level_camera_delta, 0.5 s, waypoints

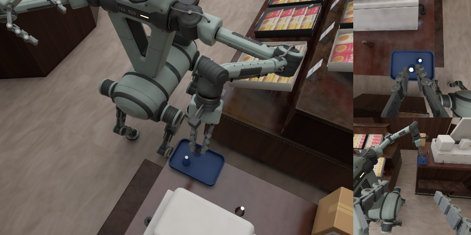R -365 520 639, 75 59 -32, -49 17 -85, 116. L 61 721 354, -10 93 -34, -97 -1 26, 18. Camera 1623, 0 85 53, 100 0 0

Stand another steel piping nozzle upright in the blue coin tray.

R500500500500500500500 L510525507501501499494
